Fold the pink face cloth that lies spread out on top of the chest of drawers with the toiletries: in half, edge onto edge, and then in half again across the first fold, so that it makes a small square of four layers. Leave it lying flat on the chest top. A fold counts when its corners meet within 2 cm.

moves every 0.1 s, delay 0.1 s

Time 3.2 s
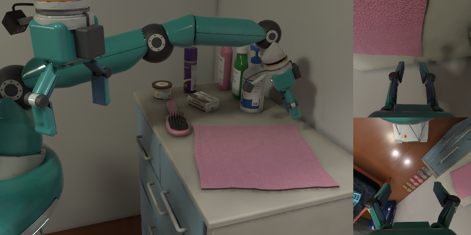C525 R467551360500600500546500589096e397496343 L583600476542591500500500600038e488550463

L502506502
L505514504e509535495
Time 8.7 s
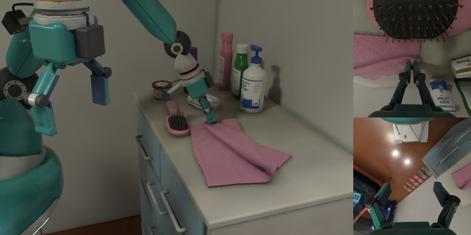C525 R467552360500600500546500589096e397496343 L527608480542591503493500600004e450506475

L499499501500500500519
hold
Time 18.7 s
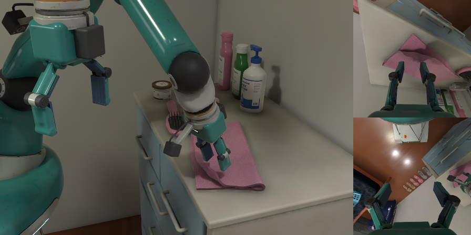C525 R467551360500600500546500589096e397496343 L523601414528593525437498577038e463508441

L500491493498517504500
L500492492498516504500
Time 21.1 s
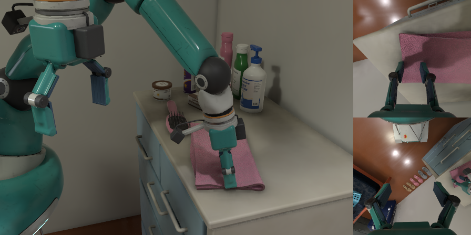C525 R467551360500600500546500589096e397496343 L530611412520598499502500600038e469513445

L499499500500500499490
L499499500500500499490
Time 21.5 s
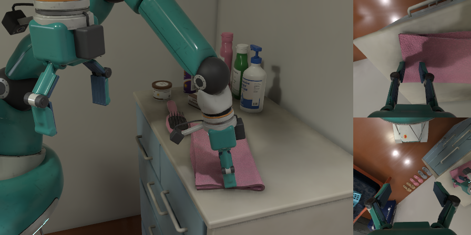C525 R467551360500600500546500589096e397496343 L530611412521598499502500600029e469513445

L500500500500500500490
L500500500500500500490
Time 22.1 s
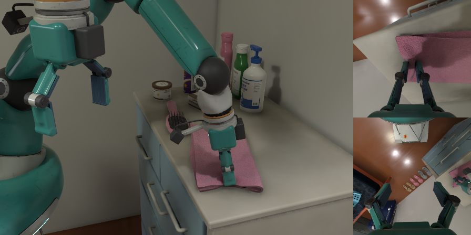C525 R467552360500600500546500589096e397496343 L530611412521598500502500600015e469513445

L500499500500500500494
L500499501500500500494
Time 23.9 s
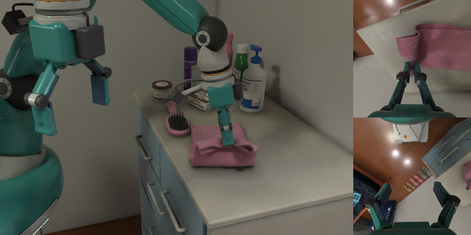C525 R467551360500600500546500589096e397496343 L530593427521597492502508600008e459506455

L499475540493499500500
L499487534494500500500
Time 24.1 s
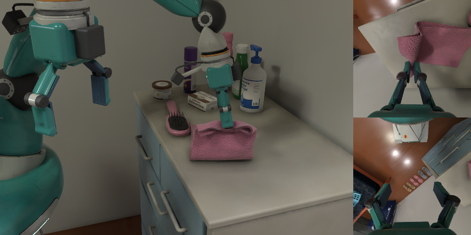C525 R467552360500600500546500589096e397496343 L530587436521597487501513599008e455504460

L500497525495500500500
L500501512
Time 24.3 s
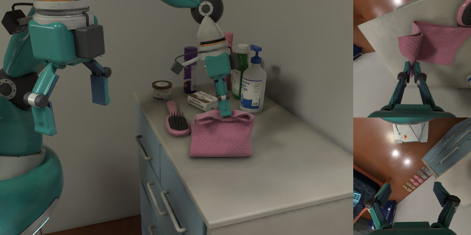C525 R467551360500600500546500589096e397496343 L530585443521596482501518598008e452503464

L500500504
hold
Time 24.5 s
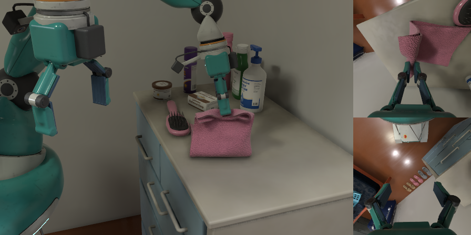C525 R467552360500600500546500589096e397496343 L531585445521596481501519598008e452503465

hold
hold
hold
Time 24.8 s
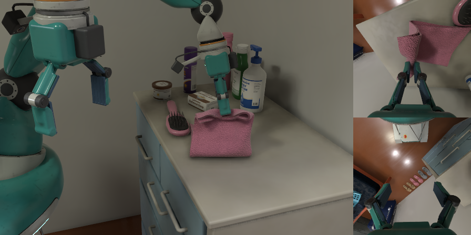C525 R467551360500600500546500589096e397496343 L531585445521596481501519598008e452503465

hold
L499499501498500500500
L499503509492500500500
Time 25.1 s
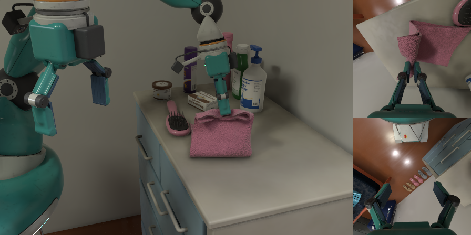C525 R467551360500600500546500589096e397496343 L530585445521596481501519598008e452503465

L499507519486500501500
L500510524483501501500
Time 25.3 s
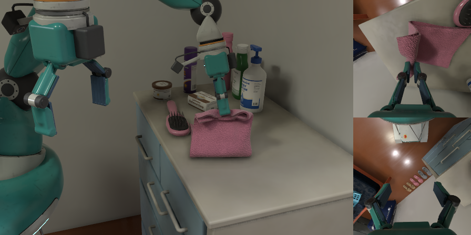C525 R467552359500600500546500589096e397496343 L530586447520594474501526596008e452504466

L500511524482501500500
L500513523482500499500
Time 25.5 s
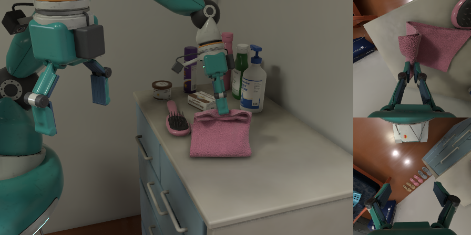C525 R467551360500600500546500589096e397496343 L530589453519590462502539592008e453506470

L500515522482500499500
L500517523482500500500
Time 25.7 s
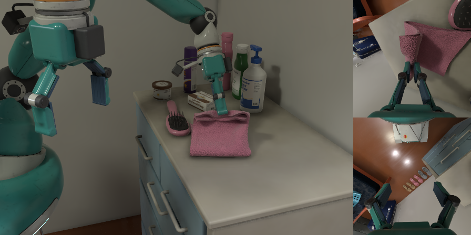C525 R467551359500600500546500589096e397496343 L531592458520584450502551586008e456509474

L500518523482500500500
L499520522483500500500
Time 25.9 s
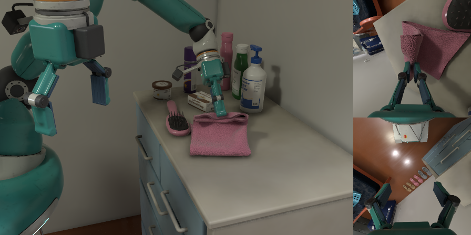C525 R467551360500600500546500589096e397496343 L531597464519574436502565576007e461518481

L499521521484500500500
L499518518489500500500
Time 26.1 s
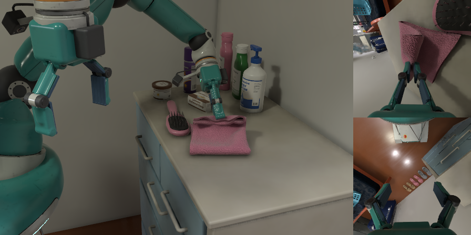C525 R467551360500600500546500589096e397496343 L531602469519566427502574568007e464525486

L500514514495500500500
L499507507
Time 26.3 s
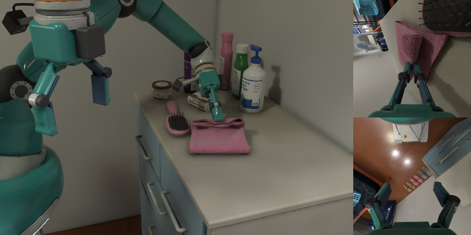C525 R467551360500600500546500589096e397496343 L531605471519563425502576564007e465528488

hold
hold
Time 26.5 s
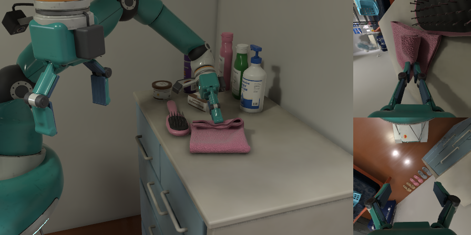C525 R467551360500600500546500589096e397496343 L531606472519563424502577564007e466530489

hold
L500499500500500500528
hold
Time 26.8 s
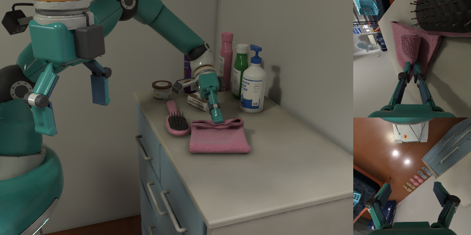C525 R467551360500600500546500589096e397496343 L531606472519563425502577564007e466530489

hold
hold
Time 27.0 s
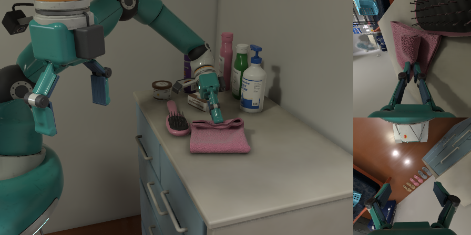C525 R467551360500600500546500589096e397496343 L531606472519563425502577564010e466530489

hold
hold
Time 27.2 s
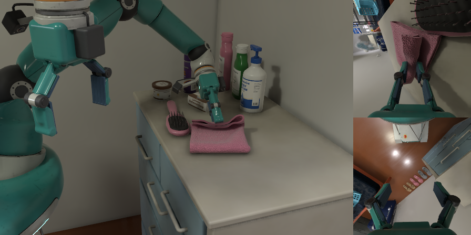C525 R467551360500600500546500589096e397496343 L531606472519563425502577564027e466530489

L500497502
L500492511
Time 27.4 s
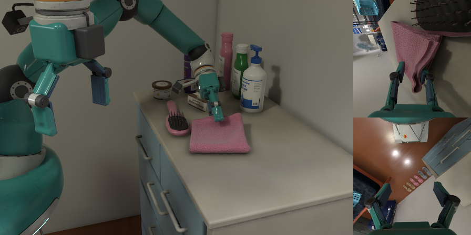C525 R467551360500600500546500589096e397496343 L531606472519563425501577564035e466530489

L500486519502500500500
L501484518508501501500
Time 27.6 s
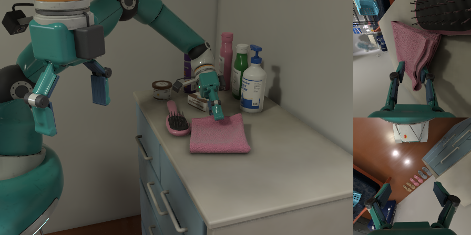C525 R467552359500600500546500589096e397496343 L531605474519563425502577564035e466530490

L502484512514501503500
L504484508517501503500
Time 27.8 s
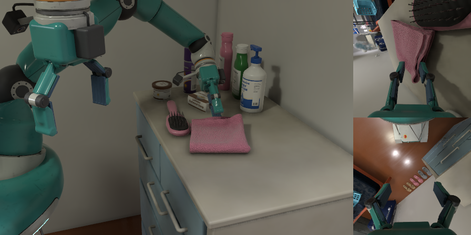C525 R467551360500600500546500589096e397496343 L531602479518567428501573568035e465529490

L504484506518501503500
L505485505518500503500
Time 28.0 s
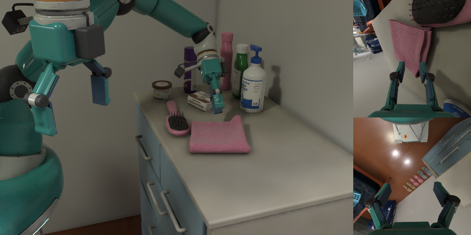C525 R467552359500600500546500589096e397496343 L532598481516578440500561579035e463524486

L506486503518500502500
L507488500518501502500
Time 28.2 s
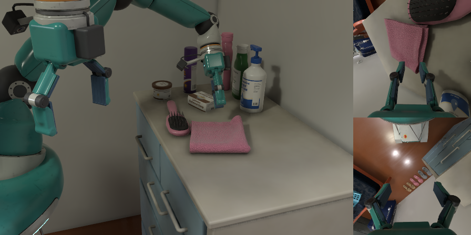C525 R467551360500600500546500589096e397496343 L533595482514586451499550587035e463520482

L507489498518501503500
L509492496517500503500
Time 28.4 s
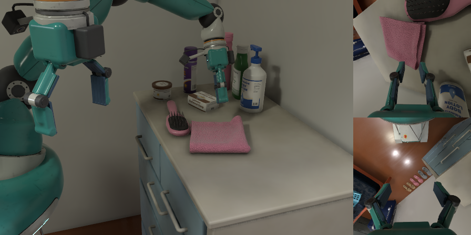C525 R467551360500600500546500589096e397496343 L535593481512592463499538593035e463518479

L510494493517500503500
L511497491518501503500
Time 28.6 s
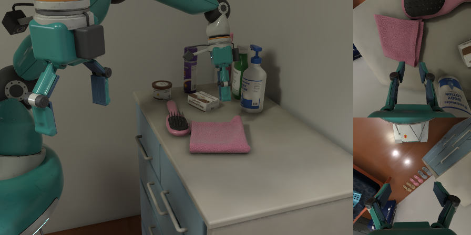C525 R467551360500600500546500589096e397496343 L537591481511595472498528596035e463518477

L512499489517501502500
L510501490514500502500
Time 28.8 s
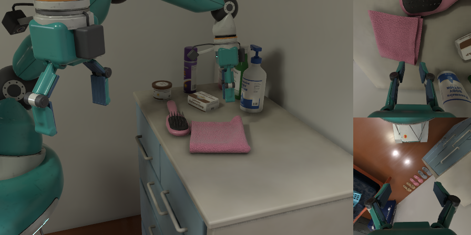C525 R467551360500600500546500589096e397496343 L539591479509599485499515599035e465517474

L507502492510500501500
hold
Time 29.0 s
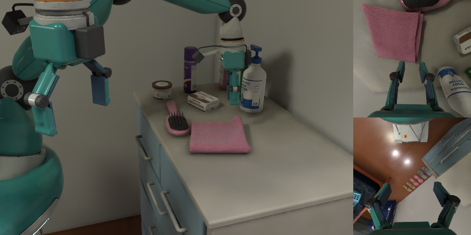C525 R467552359500600500546500589096e397496343 L541591476507600496499504600035e467518470

L500499499
hold
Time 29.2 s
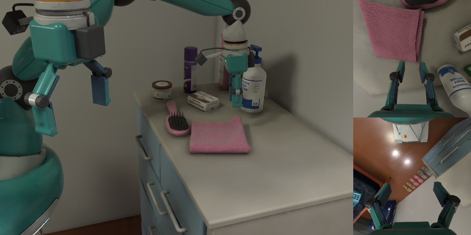C525 R467552359500600500546500589096e397496343 L542592475507600500499500600035e468518469

hold
L503513495
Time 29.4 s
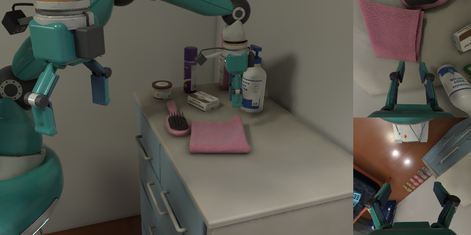C525 R467551360500600500546500589096e397496343 L542592475507600500499500600035e468518469

L506526491
L506533491
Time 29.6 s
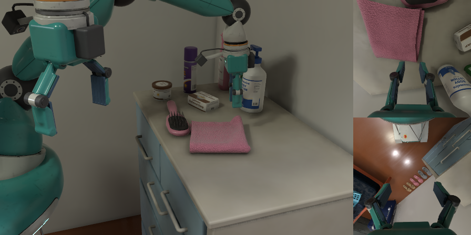C525 R466551360500600500546500589096e397496343 L543594474507600500499500600035e469519469

L504531494
L501523497500500500500
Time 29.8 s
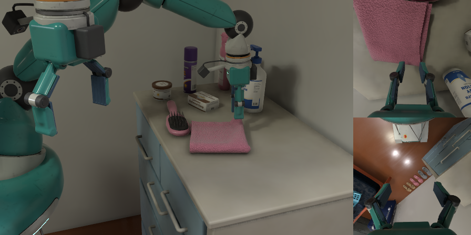C525 R467552360500600500546500589096e397496343 L544601472507600500499500600035e472522468

L500515499
L500507500
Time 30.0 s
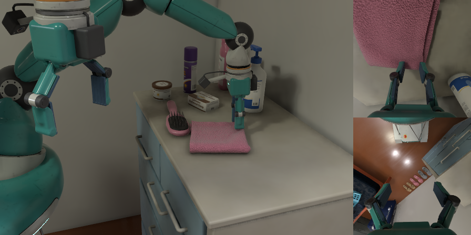C525 R467552360500600500546500589096e397496343 L545607471507600500499500600035e473524468

hold
L499499500
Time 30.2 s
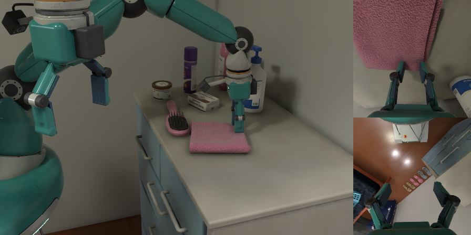C525 R467551360500600500546500589096e397496343 L545609471507600500499500600035e474525468

hold
L499496500
L498482501
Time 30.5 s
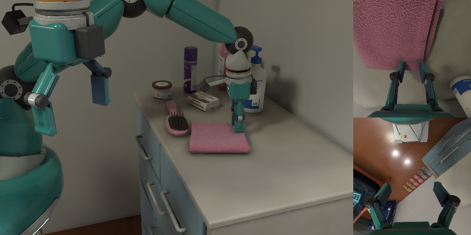C525 R467551360500600500546500589096e397496343 L545609471507600500499500600035e474524468

L495465502
L489454505
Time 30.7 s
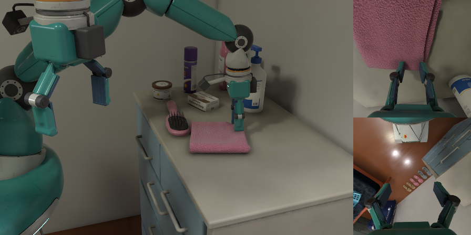C525 R467552360500600500546500589096e397496343 L545606472507600500499500600035e473523468

L482452507
L474456510
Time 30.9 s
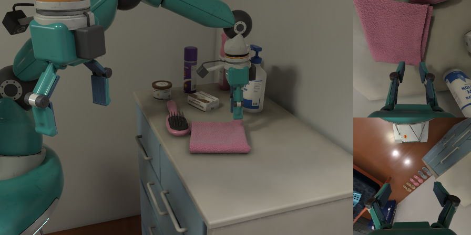C525 R467552359500600500546500589096e397496343 L542596473507600500499500600035e469519468

L468461513
L467470513
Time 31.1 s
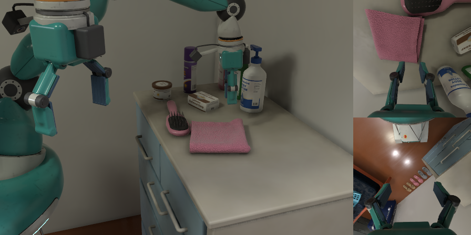C525 R467552360500600500546500589096e397496343 L537587475507600500499500600035e463513469

L471479512
L483489507
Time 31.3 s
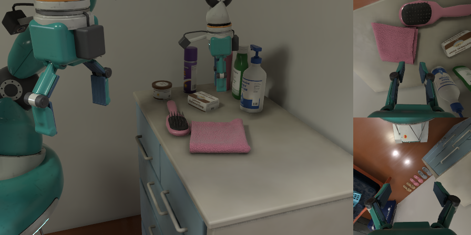C525 R467551360500600500546500589096e397496343 L530580477507600500499500600035e456507470

L494496503
hold
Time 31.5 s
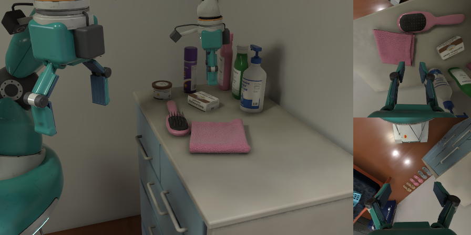C525 R466551360500600500546500589096e397496343 L526577479508600500499500600035e451505471

hold
hold
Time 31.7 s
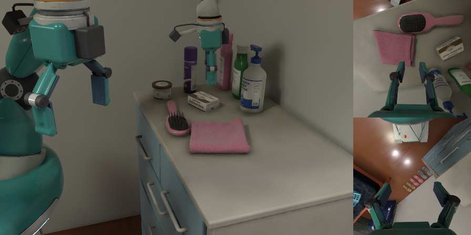C525 R467552360500600500546500589096e397496343 L526577480507600500499500600035e451505471

hold
hold
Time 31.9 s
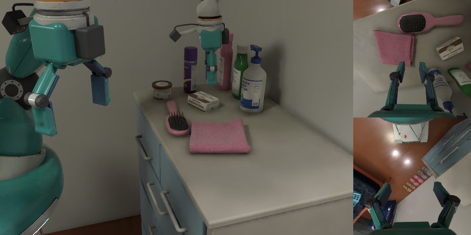C525 R467551360500600500546500589096e397496343 L525577480507600500499500600035e452505471

hold
hold
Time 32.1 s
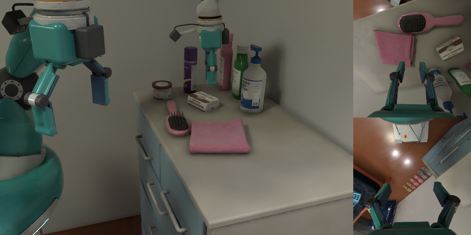C525 R467551360500600500546500589096e397496343 L526577479507600500499500600035e452505471

hold
hold
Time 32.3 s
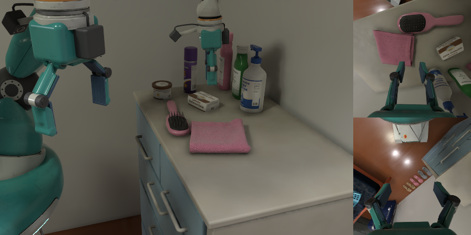C525 R467551360500600500546500589096e397496343 L526577479507600500499500600035e452505471

hold
hold
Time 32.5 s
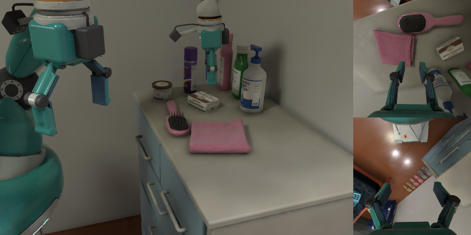C525 R467551360500600500546500589096e397496343 L525577479507600500499500600035e452505471

done
